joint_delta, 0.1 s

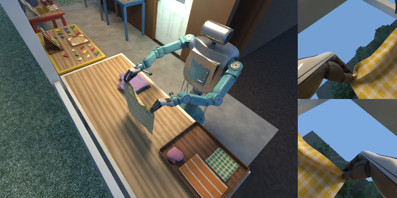R joints 79 23 -57 66 7 -32 53, 788 -154 1181, 76 11 -63, 63 10 77, 0, tips 14 42 126, 22 52 126, 4 47 125. L joints 70 16 -36 65 14 -30 26, 788 151 1170, 76 -16 -64, -62 13 -77, 0, tips 14 -41 125, 20 -51 126, 4 -49 125. Torso joints 329. Base. Camera 1171 573 1970, -41 -49 -77, -80 60 4

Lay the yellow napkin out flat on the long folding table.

R478518503538501481503500t502520493i498487494m501495497 L472510505543487473508501t503484494i500511496m501503498 B500500500
